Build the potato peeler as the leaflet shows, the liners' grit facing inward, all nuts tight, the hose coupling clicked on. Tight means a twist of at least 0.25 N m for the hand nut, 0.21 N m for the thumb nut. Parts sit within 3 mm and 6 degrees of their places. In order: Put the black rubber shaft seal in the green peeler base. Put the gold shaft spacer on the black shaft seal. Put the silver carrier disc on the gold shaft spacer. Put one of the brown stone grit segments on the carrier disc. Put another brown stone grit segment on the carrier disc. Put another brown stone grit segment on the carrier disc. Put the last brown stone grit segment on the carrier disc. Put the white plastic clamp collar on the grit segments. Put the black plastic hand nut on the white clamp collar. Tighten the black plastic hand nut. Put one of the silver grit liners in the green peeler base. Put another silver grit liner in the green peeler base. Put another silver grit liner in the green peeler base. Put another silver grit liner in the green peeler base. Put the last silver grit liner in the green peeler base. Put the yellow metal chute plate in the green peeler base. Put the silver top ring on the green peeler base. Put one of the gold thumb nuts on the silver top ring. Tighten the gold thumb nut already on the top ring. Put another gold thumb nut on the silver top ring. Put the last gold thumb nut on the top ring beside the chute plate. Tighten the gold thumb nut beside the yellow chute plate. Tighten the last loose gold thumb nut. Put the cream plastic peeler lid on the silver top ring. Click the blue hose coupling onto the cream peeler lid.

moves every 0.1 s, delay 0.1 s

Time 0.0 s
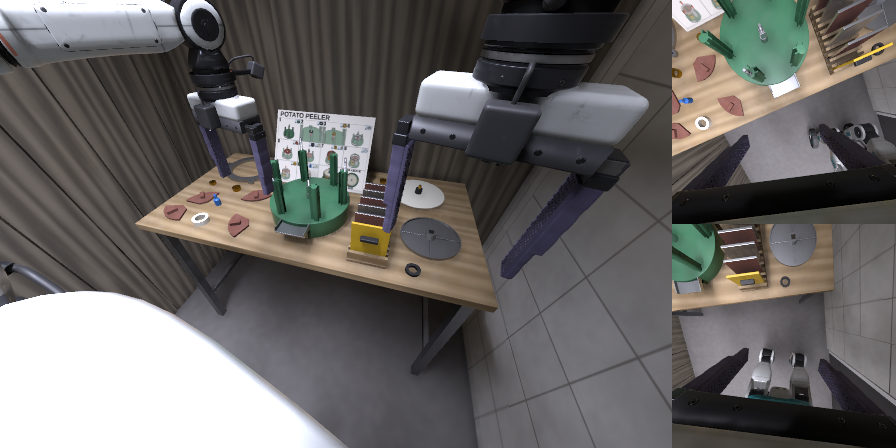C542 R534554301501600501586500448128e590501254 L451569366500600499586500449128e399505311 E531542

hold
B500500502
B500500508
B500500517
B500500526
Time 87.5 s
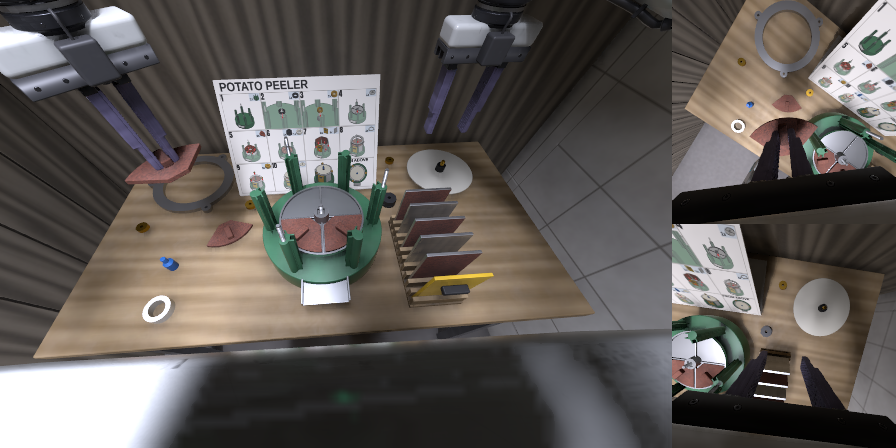C556 R558573360500600501600500507062e601519300 L436564329500600499566501575015e387514279 E497556

L548498512501499499500
L547498512
L546499512e534492522
L543499511e534492519
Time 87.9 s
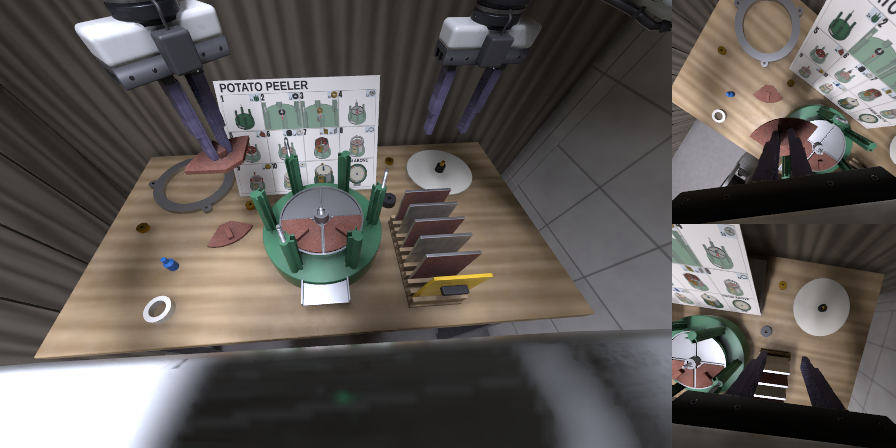C556 R558573360500600501600499507062e601519300 L457563334501600499565500576015e401511290 E497556

L539498511e533494516
L535500509500499500500
L531504508
L525513507
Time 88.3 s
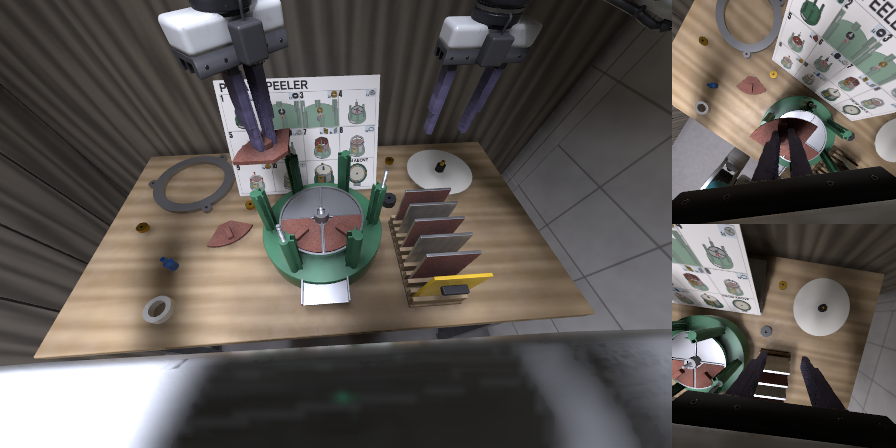C556 R558573360500600501600500507062e601519300 L473563338500600499565501576015e415509297 E497556

L518521506501500499500
L510528504
L504532502
L501534500
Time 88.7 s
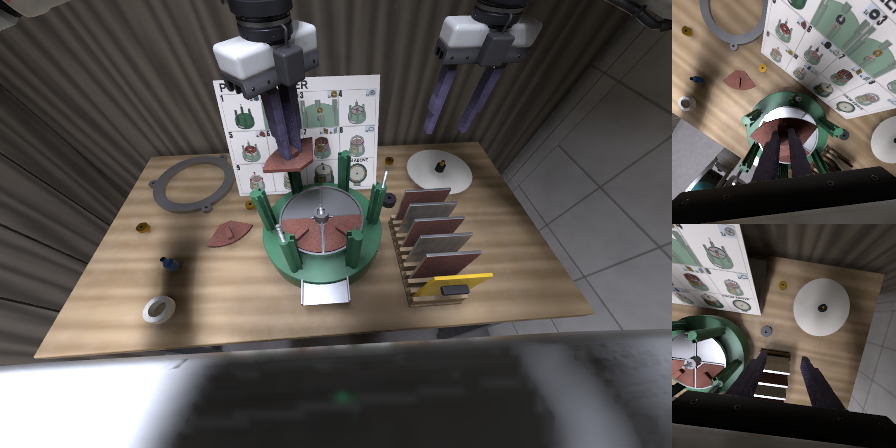C556 R558573360500600501600500507062e601519300 L480574341501600499564500576015e418515300 E497556

L501534500e497513503
L500534500e498512502
L500533499
L499533499
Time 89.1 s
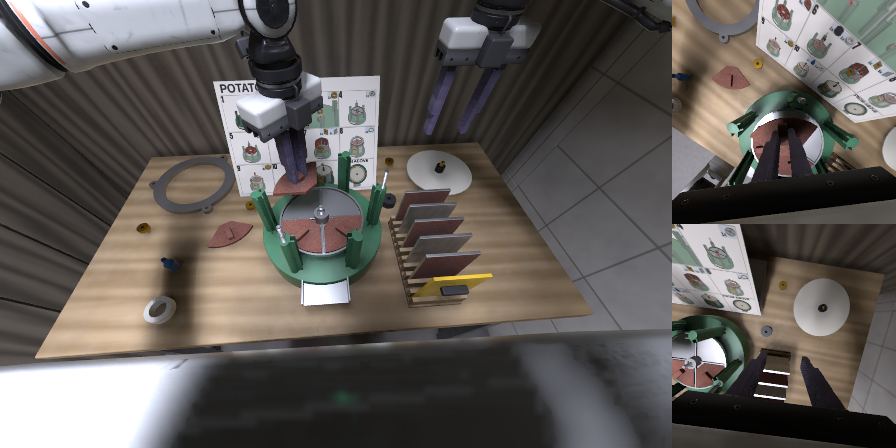C556 R558573360500600501600500507062e601519300 L481589341501600499565500576015e417521301 E497556

L499530499
L499526499
L500520500
L500513500
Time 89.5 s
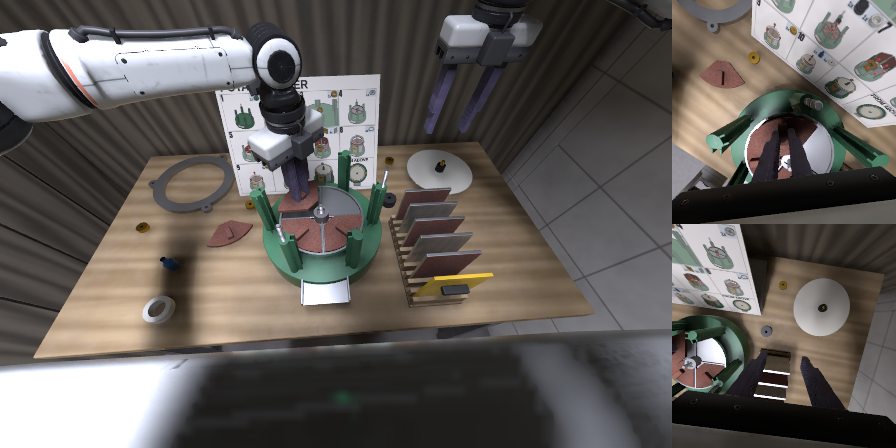C556 R558573360500600501600500507062e601519300 L480601340501600499565500576015e417527302 E497556

L500507500
L500503500
L500501500
hold
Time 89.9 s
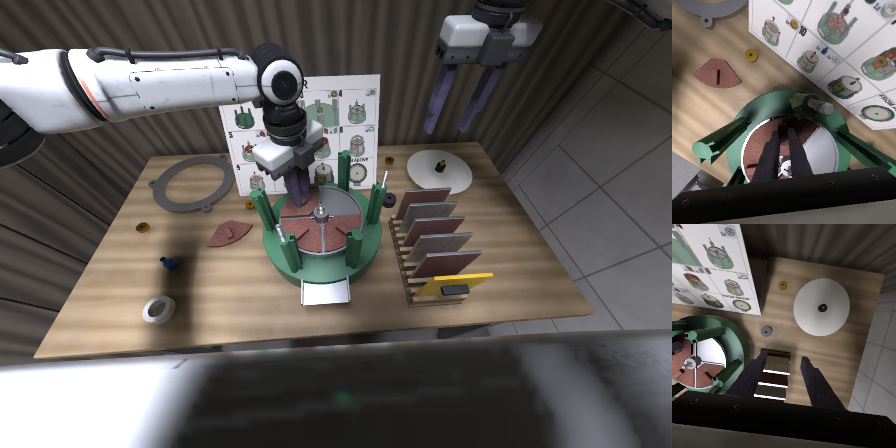C556 R558573360500600501600500507062e601519300 L480604340501600499565500576015e417529302 E497556

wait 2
L501500501
L502501502
L502502501
L501503500
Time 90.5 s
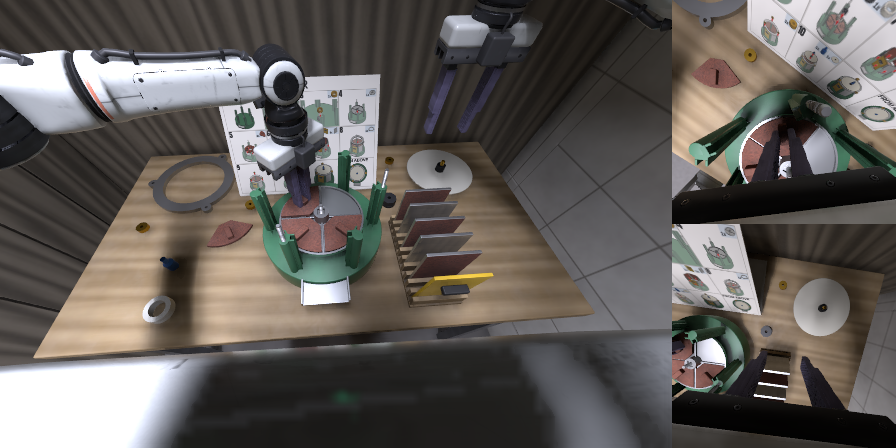C556 R558573360500600501600500507062e601519300 L481605341501600499564500576015e418529302 E497556

L500504499
L500503499
L500502500
hold
hold
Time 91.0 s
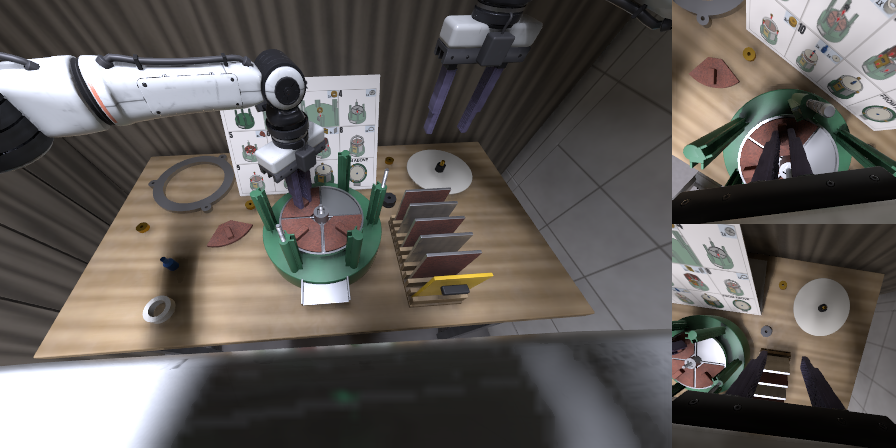C556 R558573360500600501600500507062e601519300 L481606341501600500565500576015e418530302 E497556

L500502500500500500519
hold
hold
hold
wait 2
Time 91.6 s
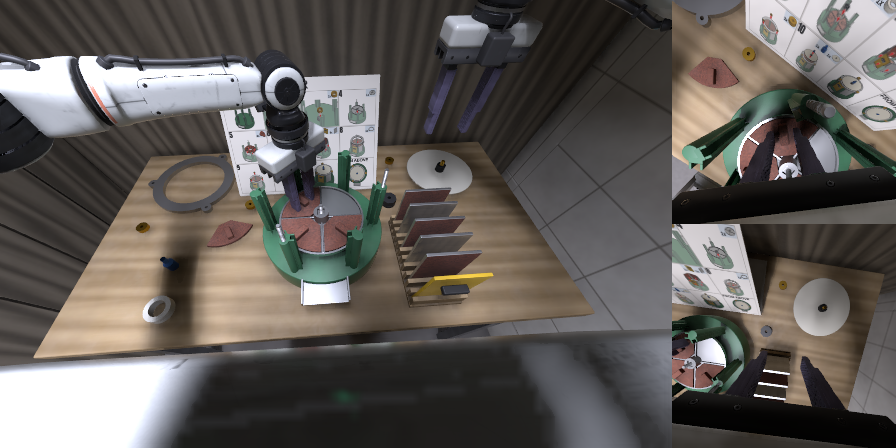C556 R558573360500600501600500507062e601519300 L481606341501600500565499576034e418530302 E497556

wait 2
L500495500
L500488500
L500479500e501486499
L500472500
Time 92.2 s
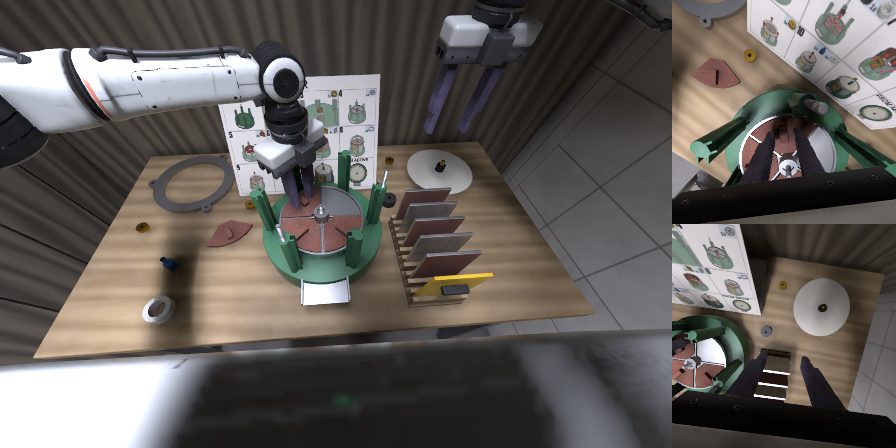C556 R558572360500600501600500507062e601518300 L481600341501600500565499576034e418527302 E497556

L500463500
L500456501
L500456500
L500459499
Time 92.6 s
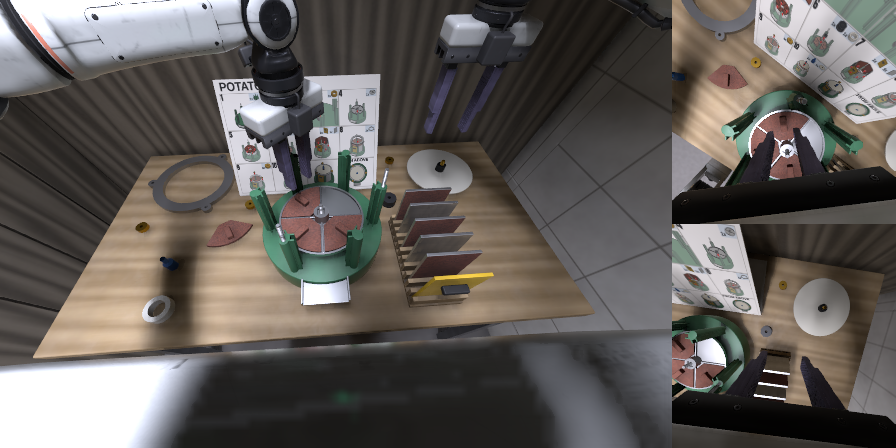C556 R558572360500600501600500507062e600518300 L481583341501600500565499576034e418518301 E497556

L500462500e505480497
L499465500500502501500e505480497
L497469499500507501500e503485496
L495474499500510500500e501489496
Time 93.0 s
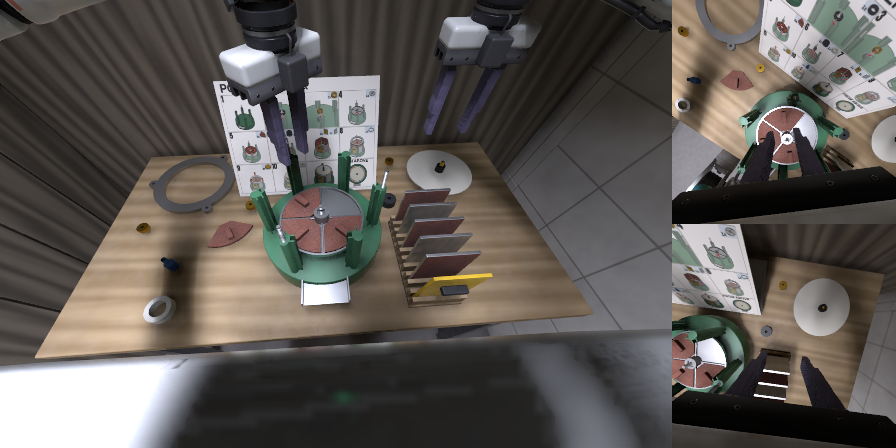C556 R558573360500600501600500507062e601519300 L480568341501600500568500573034e419511299 E497556

L494483500500511500500
L493492500500513500500
L492499499499515500500
L491502499500516500500
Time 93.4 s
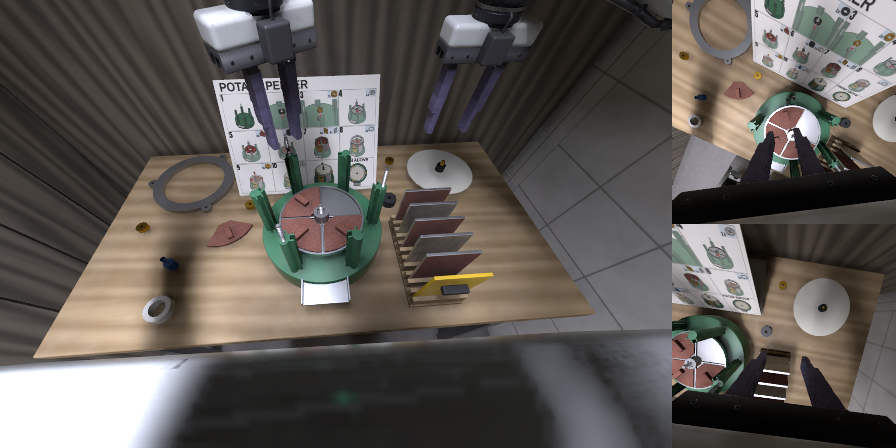C556 R558572360500600501600500507062e601518300 L477563341501600499581500558034e418510298 E497556

L490503499500517500500
L490502499500518500500
L491502499500518500500
L491502498500518500500
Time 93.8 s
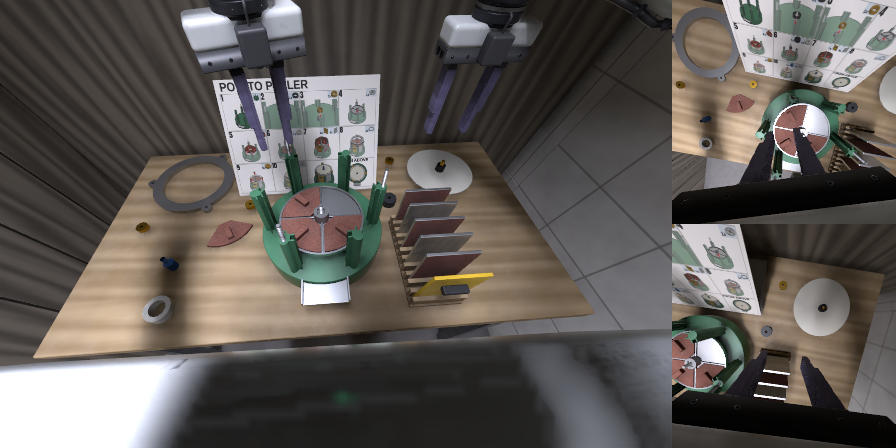C556 R558572360500600501600500507062e601518300 L473564340501600500594499534034e414512297 E497556

L491502498500518501500
L490502499500518501500
L490502499500518500500e492501497
L490502499500518500500e491500496
